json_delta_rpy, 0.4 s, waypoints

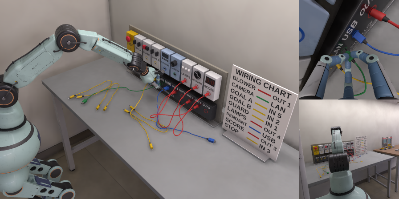R 713 -139 89, 61 9 -79, -77 -16 -62, 9, tips 0 -8 144, 14 5 146, -14 4 146. Base. Camera -138 -1333 1044, 45 67 -59, 83 -56 -1

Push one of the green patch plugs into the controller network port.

{"arm": {"position": {"x": 4.3, "y": 2.6, "z": -4.2}, "grip": 0.00, "thumb": {"thumb_x": 0.0, "thumb_y": -0.2, "thumb_z": -0.1}, "index": {"index_x": -12.0, "index_y": -1.8, "index_z": -6.0}, "middle": {"middle_x": 13.0, "middle_y": -1.9, "middle_z": -6.0}}, "base": {"forward": 0.0, "left": -0.2, "turn_left": 0.0}}
